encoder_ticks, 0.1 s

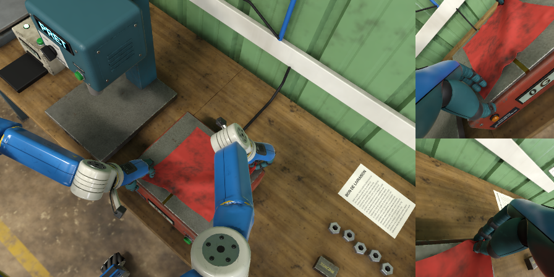R joints 75 16 -91 41 -126 65 -84, 739 -103 17, -1 0 -100, 77 -64 0, 0, tips 14 38 125, 22 51 126, 4 49 125. L joints 35 46 -63 122 18 -83 77, 463 102 18, -5 0 -100, -100 0 5, 41, tips 16 -39 124, 21 -95 125, 4 -95 125. Torso joints 800. Base. Camera 305 -215 937, 39 26 -89, 65 -76 6
2903,2231,1011,2512,614,2790,1089,0,14,38,125,22,51,126,4,49,125,2443,2573,1335,3437,2252,1107,2921,41,16,-39,124,21,-95,125,4,-95,125,800,0,0,2048

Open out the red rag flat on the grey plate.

2901,2225,1013,2487,618,2779,1073,0,15,45,123,21,45,124,4,47,125,2442,2572,1336,3431,2260,1109,2919,41,16,-39,124,21,-95,125,4,-95,125,800,0,0,2048
